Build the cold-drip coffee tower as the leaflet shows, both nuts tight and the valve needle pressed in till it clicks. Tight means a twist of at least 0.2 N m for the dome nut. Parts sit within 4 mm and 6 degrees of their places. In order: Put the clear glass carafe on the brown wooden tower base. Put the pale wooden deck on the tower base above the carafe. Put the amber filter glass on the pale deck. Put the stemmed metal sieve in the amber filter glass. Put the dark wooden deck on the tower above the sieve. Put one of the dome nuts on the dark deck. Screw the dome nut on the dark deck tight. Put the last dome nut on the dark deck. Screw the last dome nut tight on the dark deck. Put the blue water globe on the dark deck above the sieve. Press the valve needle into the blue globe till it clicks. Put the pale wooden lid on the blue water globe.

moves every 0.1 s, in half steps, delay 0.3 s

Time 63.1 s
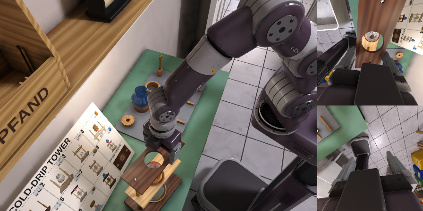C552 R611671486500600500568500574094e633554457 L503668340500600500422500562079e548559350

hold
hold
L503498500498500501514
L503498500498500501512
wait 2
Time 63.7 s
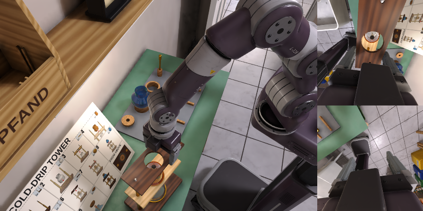C552 R611671486500600500568500574094e633554457 L503669339500600500422500562079e547559350

L503488500500502500500
L502468503
L508460517500508500500
L518466539500518500500
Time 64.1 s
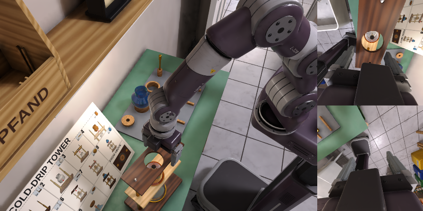C552 R611671486500600500568500574094e633554457 L503669340499600500422500562091e548559350

L527478560500526500500
L532488572500530500500
L533498576502532499500
L533504576502534499500
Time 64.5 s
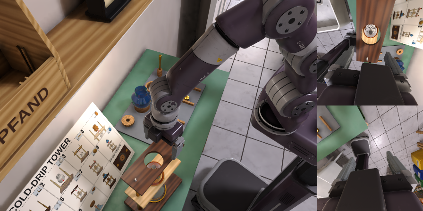C552 R611671486500600500568500574094e633554457 L504662344499600500427500568091e553555353

L532512572502536499500
L529522569502536499500
L523534561502534499500
L518548552502534499500
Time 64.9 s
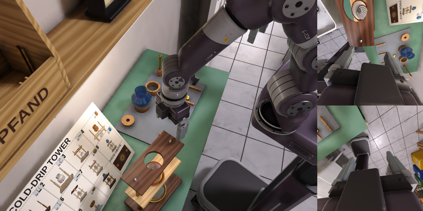C552 R611671486500600500568500574094e633554457 L511661360499600499445500584091e558553360

L515558547503534500500
L513564546503536500500
L513564548502536499500
L513558551500534500500
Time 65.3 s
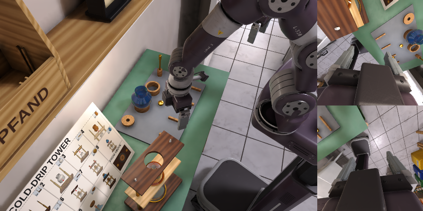C552 R611671486500600500568500574094e633554457 L516669374500600499469501595091e556555367

L514554553501532502500
L515552554503532500500
L515546547503526500500
L513536538501520502500
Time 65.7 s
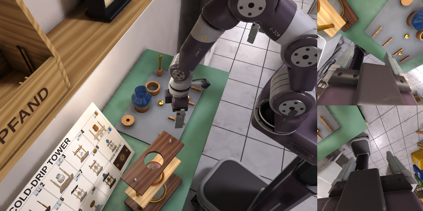C552 R611671486500600500568500574094e633554457 L518683385500600499495501600091e547563375

L512526528501516502500
L511516520503512500500
L507508512503506500500
hold
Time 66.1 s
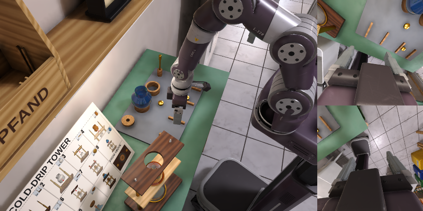C552 R611671486500600500568500574094e633554457 L520693395500600499515501599091e543570384

hold
L502498499
hold
R502494499e498494504 L502494499
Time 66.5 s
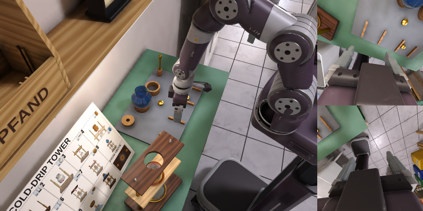C552 R611671486500600500568500574094e633554457 L522695399500600500521500598091e543572387

R502480499e500494503 L502480499e498482501
R502466499e498466501 L502466499e498466501
R503454498e497452505 L503454498e498456501
R502450499e497450502 L502450499e500452500
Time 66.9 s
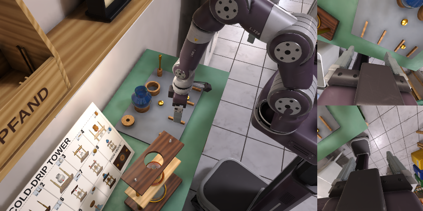C552 R611671486500600500568500574094e633554457 L522695399500600500521500598091e543572387

R502456499e498458501 L502456499e500458500
R503466498e497466502 L502466499e498466501
R503482498 L502482499e498484501
Le500496500
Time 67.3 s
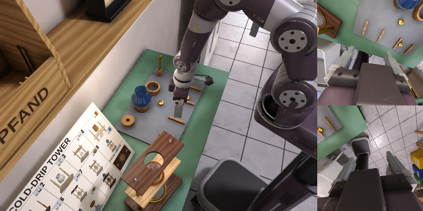C552 R611661486500600500568500574094e633545457 L522686399500600500521500598091e543563387

hold
hold
R502498499
hold
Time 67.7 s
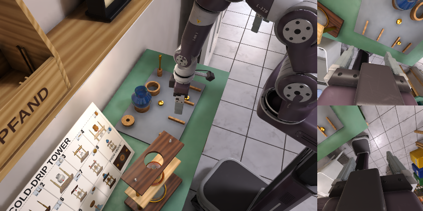C552 R611657486500600500568500574094e633540457 L522681399500600500521500598091e542558387

L506498511500494500500
L510500525500486500500
L513510538500478500500
L514522550499470498460
L514530553498466497460
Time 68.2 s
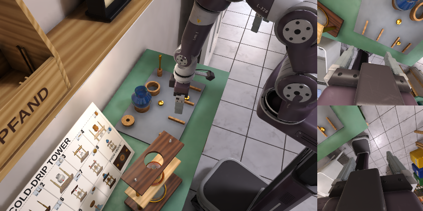C552 R611657486500600500568500574094e633540457 L522681399500600500520500598091e543558387

L514534550498464497463
L516534549499464498500
L516532546500464500500
L516532546500464500500
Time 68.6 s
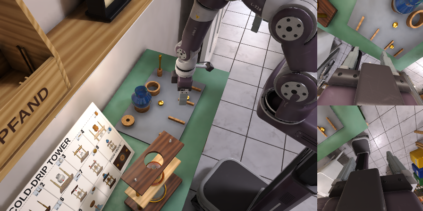C552 R611657486500600500568500574094e633540457 L524686410501600498498502600052e543563396

L515534547500464500500
L513534546500464500500
L512534544501464502500
L512538544502464503500
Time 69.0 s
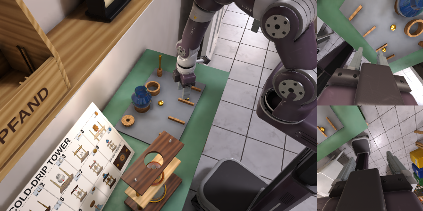C552 R611657486500600500568500574094e633540457 L527693421502600497470504595044e544571405

L514538543502464503500
L515538542504464505500
L514540540504464505500
L516544539502464503500
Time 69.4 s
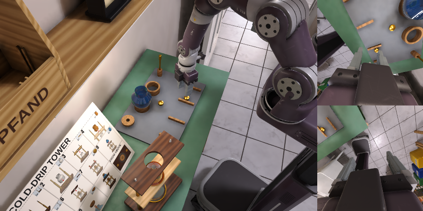C552 R611657486500600500568500574094e633540457 L530702431502600497445504584044e545580413

L517548535504464502500
L519550531503466500500
L518546526503470500500
L512540518503478500500
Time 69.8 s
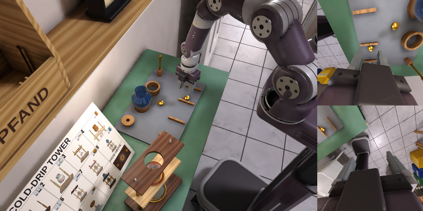C552 R611657486500600500568500574094e633540457 L532710439500600498427502568044e548589419

L506532508501486502500
L503524500501492502500
L502518499
L500512500
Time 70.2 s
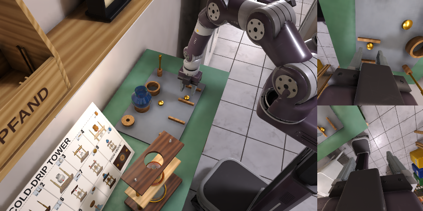C552 R611657486500600500568500574094e633540457 L536722447500600499412501547044e550600424

L502506499
L500502497
L500500497
hold
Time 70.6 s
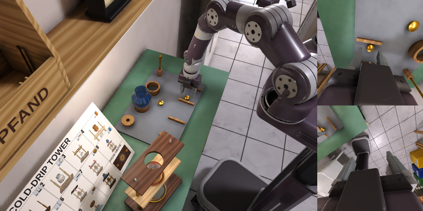C552 R611657486500600500568500574094e633540457 L537726447500600499410500543044e551604425

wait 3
L499498498
L498498497
hold
hold
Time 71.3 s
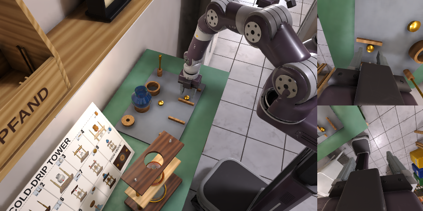C552 R611657486500600500568500574094e633540457 L537727447500600500410500544044e551605425

hold
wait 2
L503512498
L503526498
L503528498
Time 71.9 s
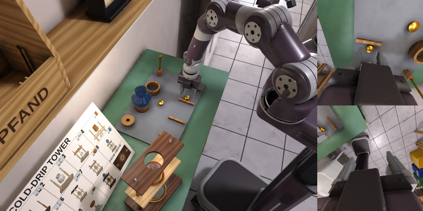C552 R611657486500600500568500574094e633540457 L536727447500600500410500544044e550605424

L502522499
L500514497
L500508497
hold
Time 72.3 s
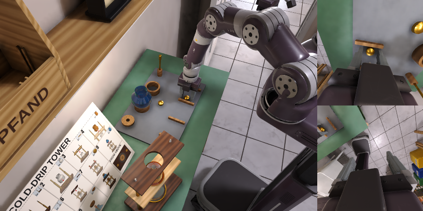C552 R611657486500600500568500574094e633540457 L537731447500600499410500544044e550609425

hold
L500498497502500499472
hold
hold
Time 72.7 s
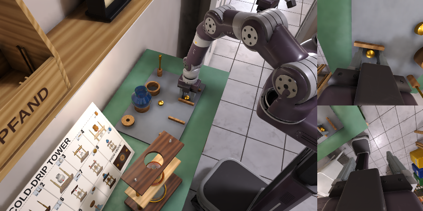C552 R611657486500600500568500574094e633540457 L537734447500600500410500544044e550612425

hold
L502498499
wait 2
L500476497
L499454493500498500500
L493446475498490501500
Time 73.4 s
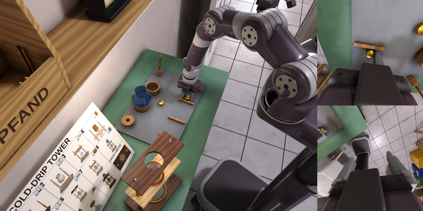C552 R611657486500600500568500574094e633540457 L537734447500600500410500544025e550612424

L481448454497484500500
L470444437495480497500
L461438426492476493500
L459438420492472493500
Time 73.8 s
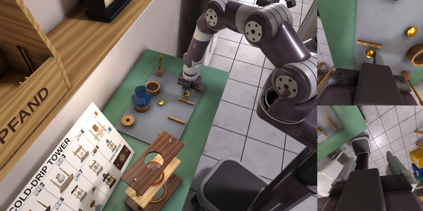C552 R611657486500600500568500574094e633540457 L535725443500600500408500539025e549603423

L460440417491470495500
L462442417493470498500
L462444417497470500500
L461446419497470500500
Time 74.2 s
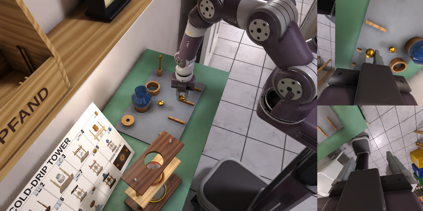C552 R611657486500600500568500574094e633540457 L527712428504600497402505521025e542590414

L456446420498470501500
L456444420500468503500
L458444421501466504500
L459444420502468506500
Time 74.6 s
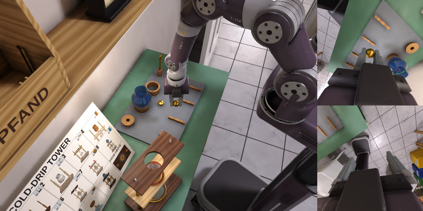C552 R611657486500600500568500574094e633540457 L518700410506600496400506498025e535578400

L460446417499468506500
L463446415499466506500
L463444415499466506500
L463440415500468503500
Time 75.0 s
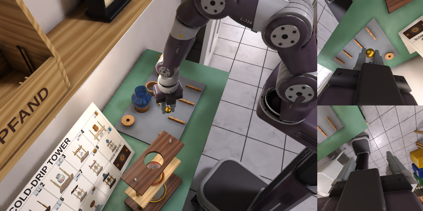C552 R611657486500600500568500574094e633540457 L509688393503600500404503474025e533567384

L464438416498468501500
L459440423497468500500
L457442427497468500500
L460448422497468500500
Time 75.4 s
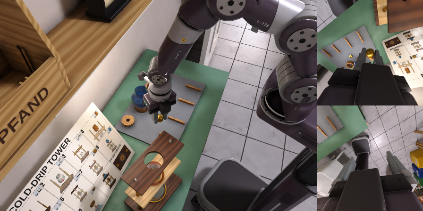C552 R611657486500600500568500574094e633540457 L502677376500600501412500453025e535558370

L468456415498470501500
L476462406500470500500
L481466400499470498500
L483470398497470500500
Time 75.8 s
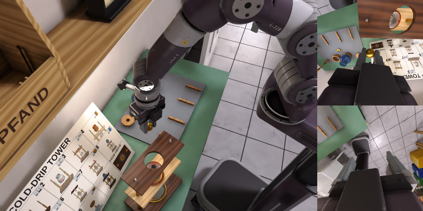C552 R611657486500600500568500574094e633540457 L492664357500600500428500431025e537554360

L486472402498472501500
L487476410498476501500
L489482419497478500500
L493490434497482500500
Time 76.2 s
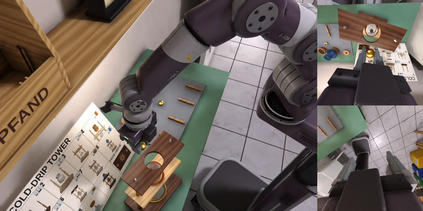C552 R611657486500600500568500574094e633540457 L487657336500600501445500417025e538553349

L496498450498488501500
L499502470498494501500
L500504484500496500500
L502506493
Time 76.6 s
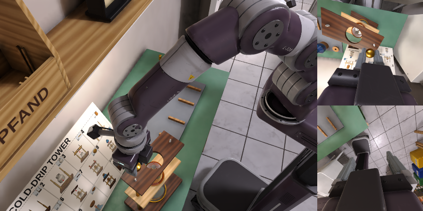C552 R611657486500600500568500574094e633540457 L485654320500600500458500409025e537555341

L502504499
L503502500498500501500
hold
hold
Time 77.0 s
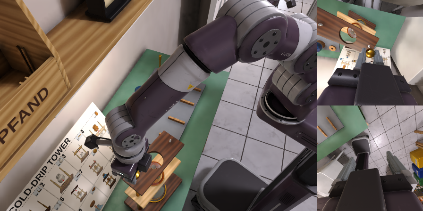C552 R611657486500600500568500574094e633540457 L485656316500600500460500408025e536557338

hold
hold
L504496502
L505496503
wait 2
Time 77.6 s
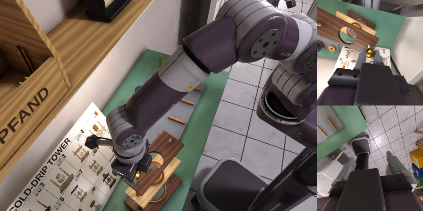C552 R611657486500600500568500574094e633540457 L485656316500600500460500408025e536557338

hold
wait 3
L504508502
L504518505
L501524504
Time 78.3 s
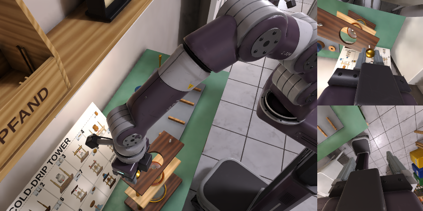C552 R611657486500600500568500574094e633540457 L485656317500600500460500408025e536557338

L500526503
L500524500
L502518499
L504514502
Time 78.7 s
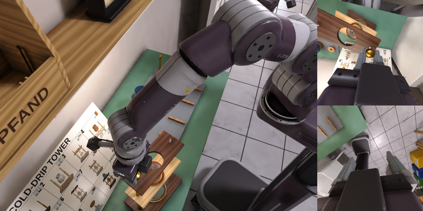C552 R611657486500600500568500574094e633540457 L485660317500600500460500408025e535559338

L504510502
hold
hold
hold
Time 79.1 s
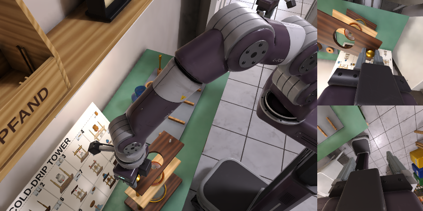C552 R611657486500600500568500574094e633540457 L484665317500600500460500408025e533561337

L504500502500544500500
L505500503500588500500
L505500503500604500500
L505500503500606500500
L505500503500606500500
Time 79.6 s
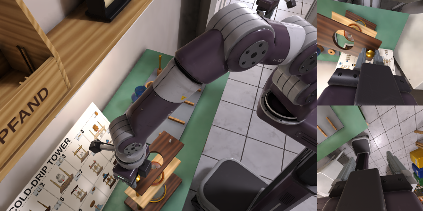C552 R611657486500600500568500574094e633540457 L484665318500600500448500414025e533562337

L507500502500606500500
L507500502500606500500
L507500502502604499500
L506500501502604499500
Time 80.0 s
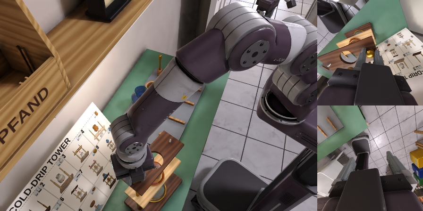C552 R611657486500600500568500574094e633540457 L485665318500600500403499477025e533561337

L506500501500606500500
L506498501500606500500
L507498499500604500500
L507498499500604500500
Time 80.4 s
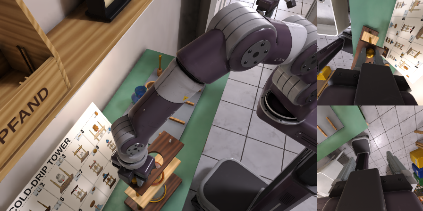C552 R611657486500600500568500574094e633540457 L485665318500600500416499554025e533561337

L506498498499604498500
L504498499499604498500
L504498499500606500500
L504498499500604500500
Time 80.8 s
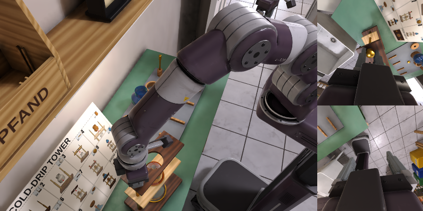C552 R611657486500600500568500574094e633540457 L485665317500600501482499598025e534561337

L503500500500604500500
L503500500500606500500
L503500500498604501500
L503500500500604500500
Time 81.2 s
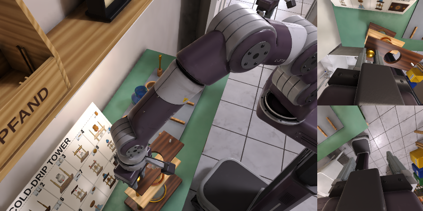C552 R611657486500600500568500574094e633540457 L485665317500600500558500582025e533561337

L503500500500606500500
L503500500500604500500
L503500500500604500500
L501500502500606500500
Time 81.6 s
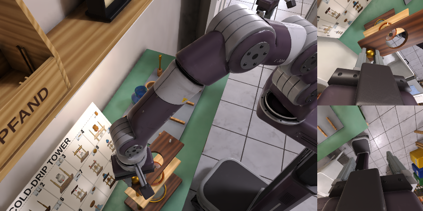C552 R611657486500600500568500574094e633540457 L485665317500600500597500525025e533562337

L501500502500596500500
L501500502500560500500
hold
L503500500
